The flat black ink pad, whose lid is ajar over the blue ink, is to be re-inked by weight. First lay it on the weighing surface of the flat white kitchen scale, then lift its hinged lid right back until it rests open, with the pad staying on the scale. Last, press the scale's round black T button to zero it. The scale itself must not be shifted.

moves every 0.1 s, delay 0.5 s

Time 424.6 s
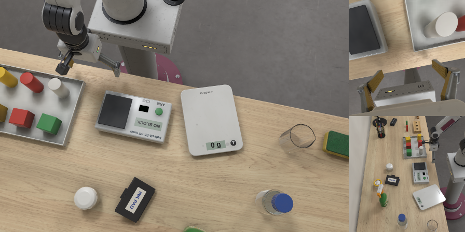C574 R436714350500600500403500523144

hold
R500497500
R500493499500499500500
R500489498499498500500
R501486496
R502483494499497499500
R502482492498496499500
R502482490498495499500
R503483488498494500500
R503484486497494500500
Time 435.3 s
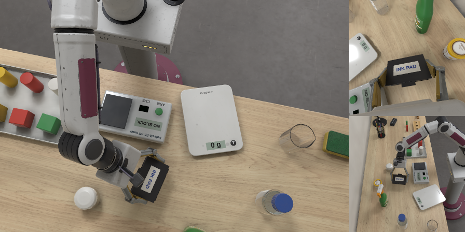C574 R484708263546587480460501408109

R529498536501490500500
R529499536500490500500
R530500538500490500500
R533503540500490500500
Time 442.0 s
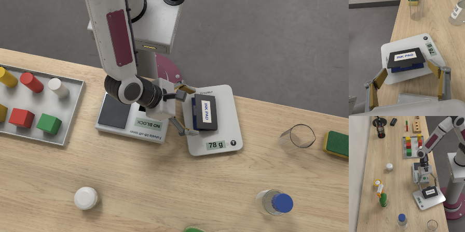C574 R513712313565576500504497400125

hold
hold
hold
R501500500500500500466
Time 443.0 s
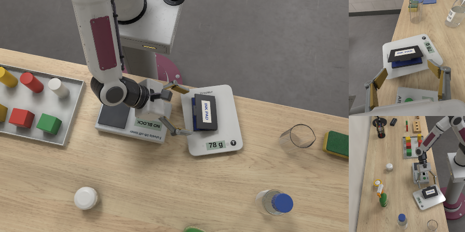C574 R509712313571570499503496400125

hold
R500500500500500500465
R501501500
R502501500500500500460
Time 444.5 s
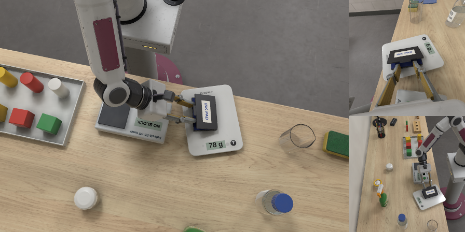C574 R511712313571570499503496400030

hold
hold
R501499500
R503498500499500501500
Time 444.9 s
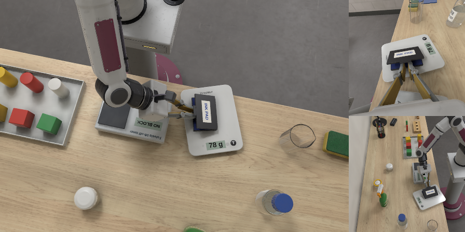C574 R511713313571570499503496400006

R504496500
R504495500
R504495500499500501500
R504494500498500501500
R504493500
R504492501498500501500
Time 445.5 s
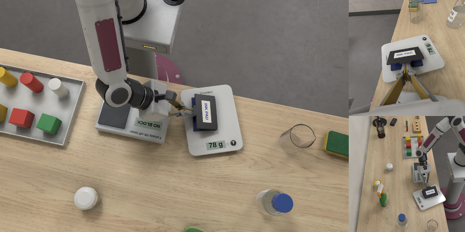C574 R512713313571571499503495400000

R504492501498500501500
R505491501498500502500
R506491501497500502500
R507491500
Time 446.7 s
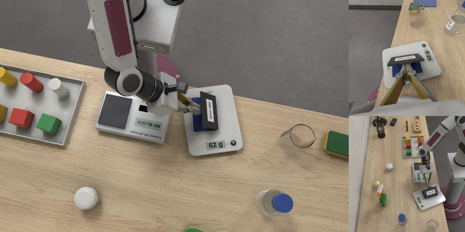C574 R517706313567574494503489401000

R510495501499501503500
R509496501498501503500
R508497501499500503500
R506498501499500502500
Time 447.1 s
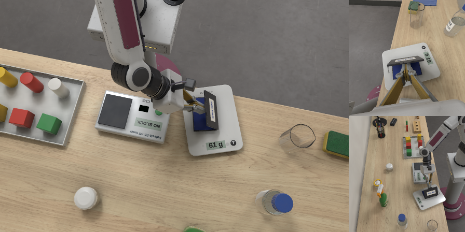C574 R519704313564577493503488401000

hold
R502499501
hold
hold
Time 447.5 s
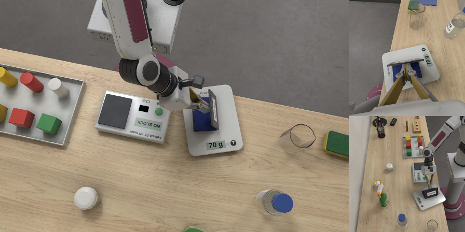C574 R522702313561579492503487401000

R500500500
hold
R500500500500500501500
R501500500
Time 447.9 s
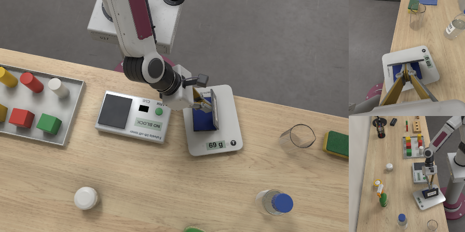C574 R524702313560580491503487401000

R503499500500500502500
R506498500500500503500
R508497501499500503500
R510498501499501504500
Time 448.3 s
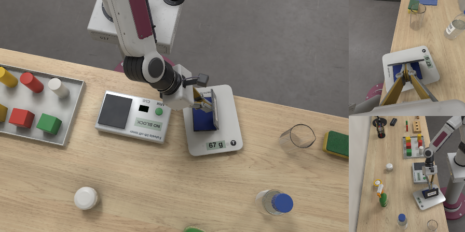C574 R524702314560580491503487401000

R510498501499501504500
R511499501499501505500
R511499500499501505500
R511499501499501505500
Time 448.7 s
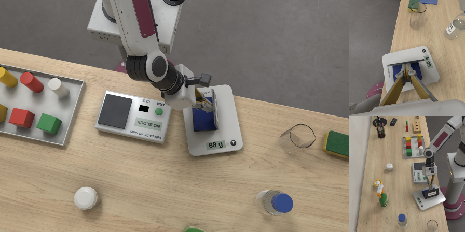C574 R525701314558581491503487401000

R510500501499501505500
R510500501499501504500
R510501501499500504500
R509501500500500504500
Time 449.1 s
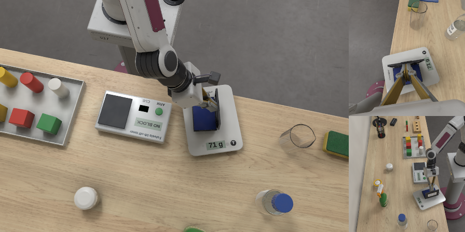C574 R528701314554584490503486401000

R509502500500500504500
R507502500
R505502501499501502500
R503501501
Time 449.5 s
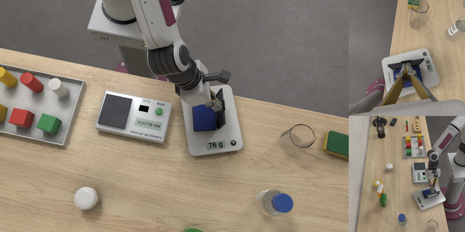C574 R531701314549586488503485401000

hold
R501500500500500500500
hold
hold
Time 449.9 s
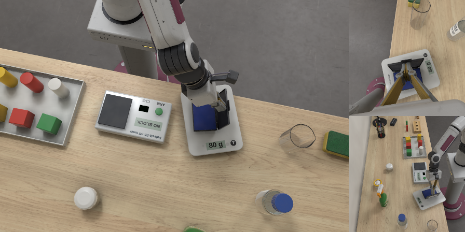C574 R534701314546588488503485401000

hold
R501501500500500501500
R503501500500500502500
R505502500500500503500
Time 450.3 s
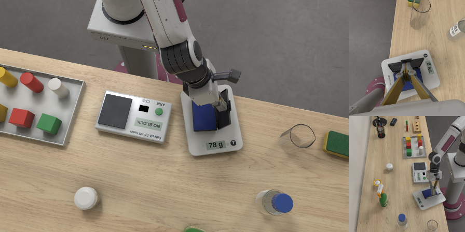C574 R534701314545588487503485401000

R507502500500500503500
R508503501500501503500
R508503501499501503500
R506503500499501503500
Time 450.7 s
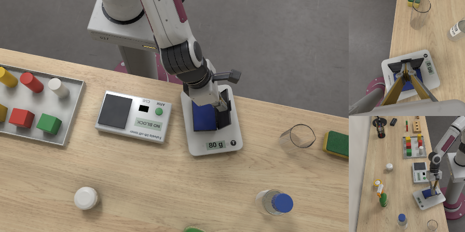C574 R534702314545588488503485401000

R505503500499500503500
R503502500500500502500
hold
hold
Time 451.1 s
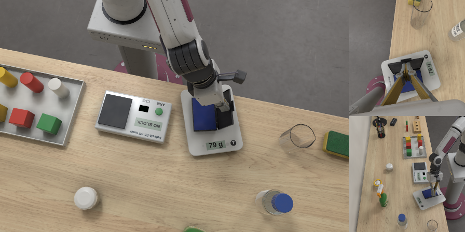C574 R536702314542590488503485401000

hold
R502501500500500501500
R503502500
R505503500500501502500
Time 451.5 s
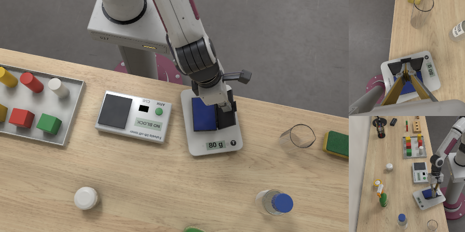C574 R538703314539591487503484401000

R506504500499501503500
R508505501499501504500
R508507501499501505500
R508507500
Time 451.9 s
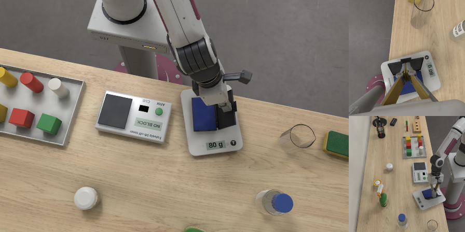C574 R538703314539591487503485401000

R507508500500500504500
R505507500500500504500
R504506500500501504500
hold
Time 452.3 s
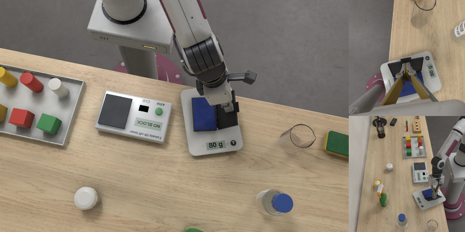C574 R540705314536592486503484401000

hold
hold
hold
hold
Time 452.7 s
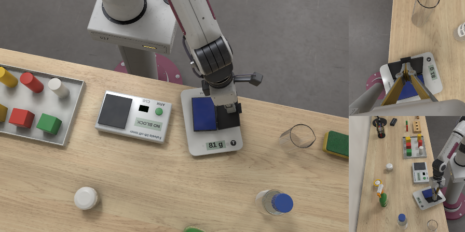C574 R542707314532594486503484401000

R501502500500500501500
R502503500500500503500
R503505500500500505500
R504506501500501507500
R505507501500501508500
R505507501500501509500
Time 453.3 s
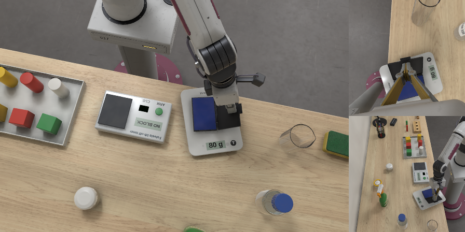C574 R543707314530594486503484401000

R504508500501502509500
R504508500501501509500
R503507500500501507500
R502506500500501506500
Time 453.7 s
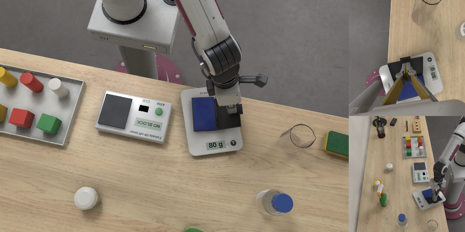C574 R543709314526596486503484401000

hold
hold
R500501500
hold
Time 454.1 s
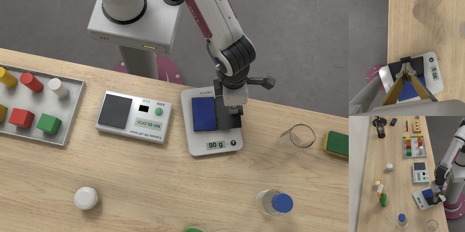C574 R545711315517598486503486401000

hold
R500501500500500501500
R501502500500500502500
R502504500500501504500
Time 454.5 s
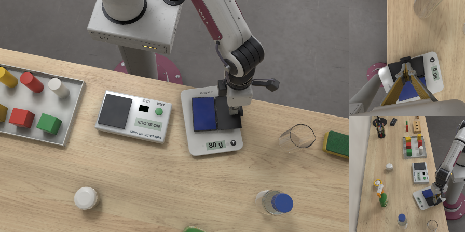C574 R545712315511598486503486401000

R502506500500501505500
R502506501500501505500
R501505501500500505500
R500505501500500504500
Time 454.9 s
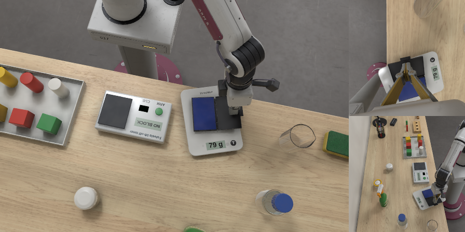C574 R545713315511598486503486401000

R500504500500501504500
R500503500500501503500
hold
R500501500
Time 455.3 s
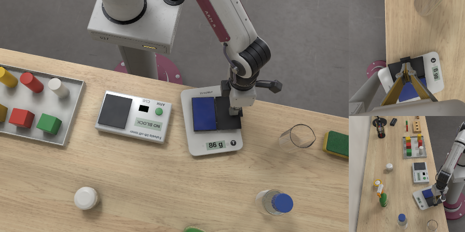C574 R546714315506599486503486401000

hold
hold
hold
R500499500
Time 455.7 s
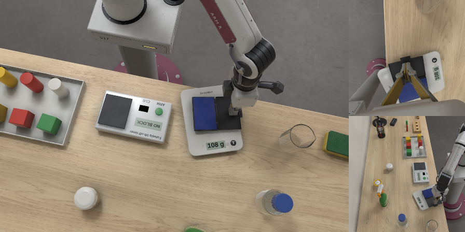C574 R546715315502599486503486401000

R500498500
R500496499
R500495499500499500500
R500493499
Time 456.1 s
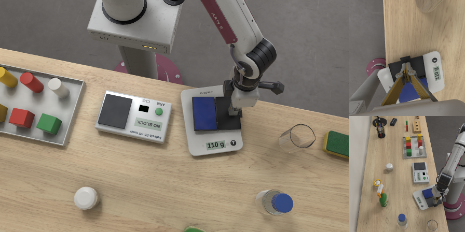C574 R546716315501599486503486401000

R500491497499497500500
R501490495499496500500
R500491491499494500500
R500493487499493500500
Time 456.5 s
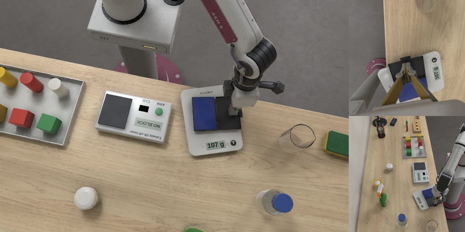C574 R546715315501599486503486401000

R500495479498492500500
R501496472498491500500
R501497466497491500500
R500498464497491500500
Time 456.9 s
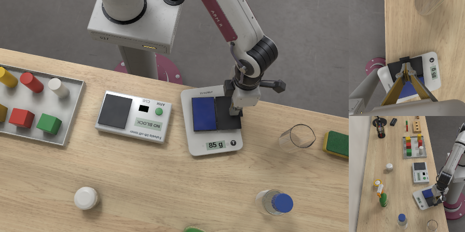C574 R546712314502599486506486401000

R499499467498492500500
R499500471498493499500
R499501476498494499500
R499502479498495499500
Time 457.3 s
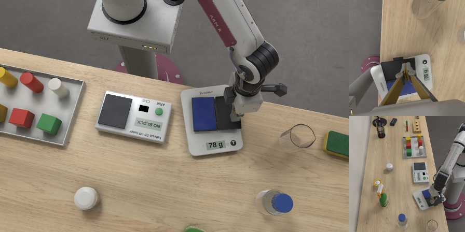C574 R546710307503599484514484402000

R500504483499496500500
R500505486499497500500
R500506488
R499507490499498500500
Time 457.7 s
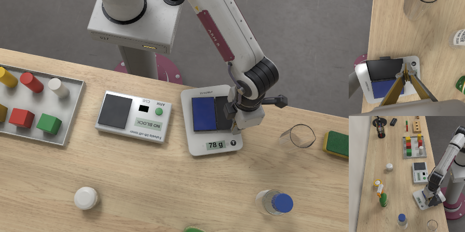C574 R546710297505598483523482404000

R499507492
R500506495
R500504497
hold
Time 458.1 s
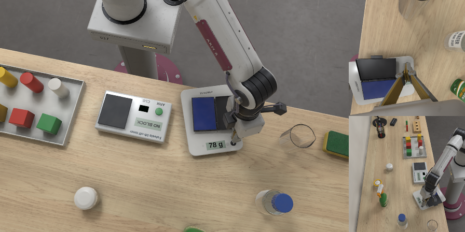C574 R545711292506598482527481406000

hold
hold
R500501500
R500502500
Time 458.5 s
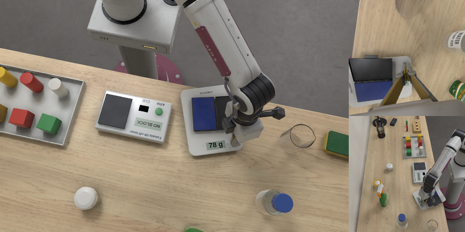C574 R545713290506598481528481406000

R500504500
R500505500
R499505500
R499505500
hold
R500503500
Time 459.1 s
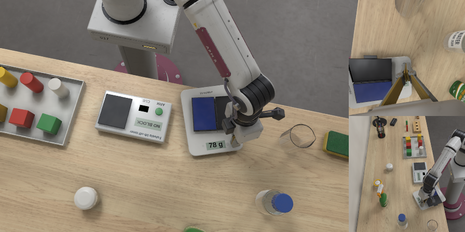C574 R545714289506598481528480406000

R500502500
R500502501
R500502501
R500502501
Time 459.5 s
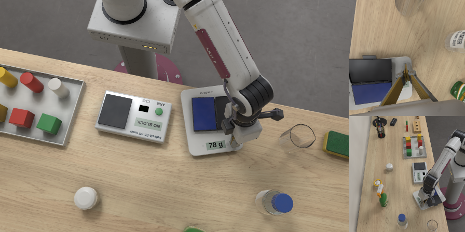C574 R545715289506598481528480406000

R500503500
hold
R500503500
hold
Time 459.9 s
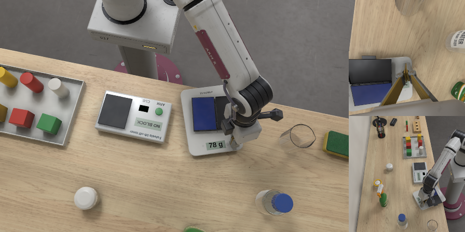C574 R545716289506598481528480406000

hold
R500503500
hold
hold
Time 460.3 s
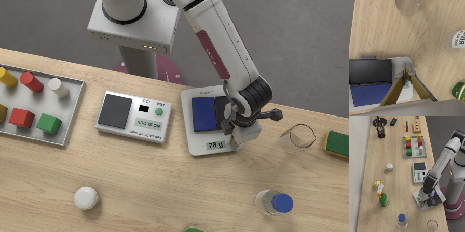C574 R545717289506598481528480406000

R500500500
hold
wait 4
R500499500
R500496500
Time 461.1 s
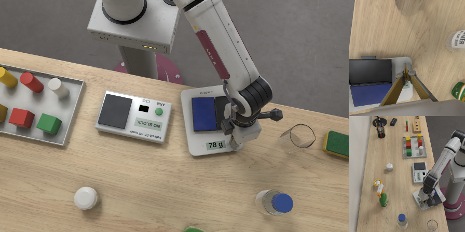C574 R545717289506598481528480406000

R499492501
R499487502
R499482504
R500481505
R500485505
R500491503
hold
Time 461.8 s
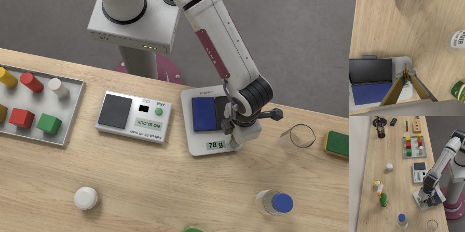C574 R545715290506598481528480406000

hold
hold
hold
hold
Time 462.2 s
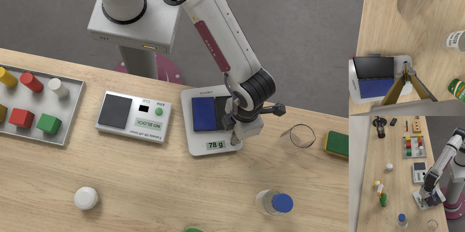C574 R545710291506598481528480406000

hold
hold
hold
hold
hold
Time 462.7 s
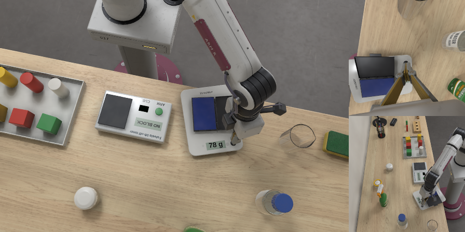C574 R545709291506598481528480406000

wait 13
R499495502499500500514
R497490505498500499535
R496484508497500498500
R494480510497500498540
R493477512496500498540
R492474513496500498540
R492473515496500498540
R492472515496500498540
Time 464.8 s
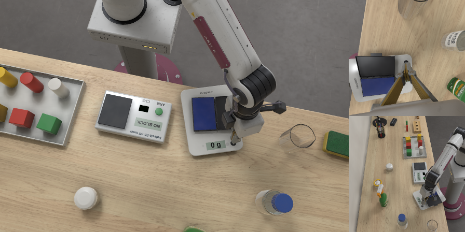C574 R544708292506598480528479406000

R492472515496500498528
R492472514495499497533
R491474514496499498500
R491475513496499498519
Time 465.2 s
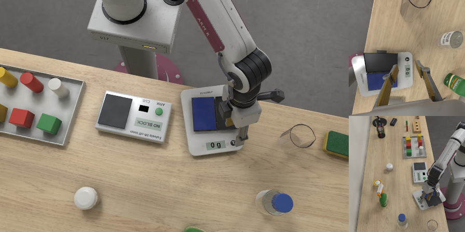C574 R542701296509597476528475407070

R493478512497500498500
R494481510497500498500
hold
hold
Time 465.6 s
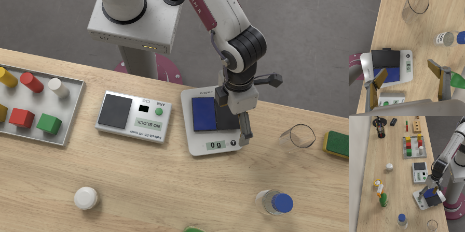C574 R540692300511595471527469409130

hold
R500499501
hold
hold
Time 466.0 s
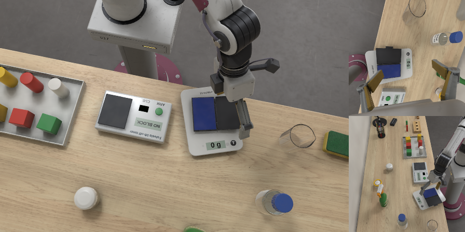C574 R538685304514594468527465410144

hold
hold
hold
hold
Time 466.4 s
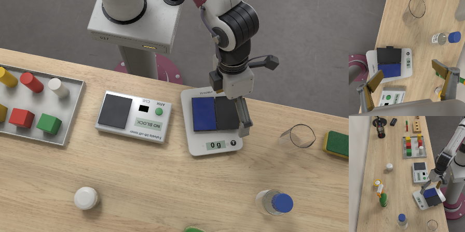C574 R537685304514593467527465410144

hold
hold
hold
hold
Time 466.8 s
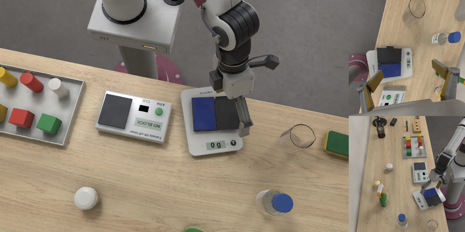C574 R537684304514593467527465410144

done
